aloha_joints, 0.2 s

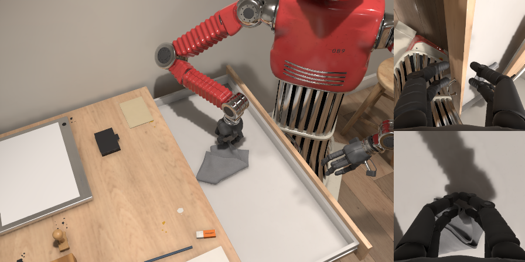R joints 31 56 -62 134 -135 100 122, 268 -264 571, -12 -16 -98, -60 80 -6, 0, tips 18 -7 148, 18 6 149, -18 21 147, -18 -8 147. L joints 91 65 -128 138 39 -30 -138, 326 137 638, 15 -56 -81, 60 -60 53, 39, tips 19 27 146, 18 -27 146, -18 -28 146, -18 28 146. Torso joints 270. Camera 1215 30 1793, -59 -26 -76, -35 93 -4
[1.595, 1.133, -2.226, 2.407, 0.680, -0.516, -2.416, 0.31, 0.019, 0.027, 0.146, 0.018, -0.027, 0.146, -0.018, -0.028, 0.146, -0.018, 0.028, 0.146, 0.542, 0.981, -1.090, 2.334, -2.360, 1.742, 2.131, 0.00, 0.018, -0.007, 0.148, 0.018, 0.006, 0.149, -0.018, 0.021, 0.147, -0.018, -0.008, 0.147, 0.270]

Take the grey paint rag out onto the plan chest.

[1.596, 1.133, -2.226, 2.407, 0.680, -0.516, -2.416, 0.31, 0.019, 0.028, 0.146, 0.018, -0.027, 0.146, -0.018, -0.029, 0.146, -0.018, 0.028, 0.146, 0.675, 0.932, -1.123, 2.343, -2.276, 1.891, 2.113, 0.00, 0.018, 0.000, 0.147, 0.018, 0.000, 0.147, -0.018, 0.016, 0.147, -0.018, -0.003, 0.147, 0.270]
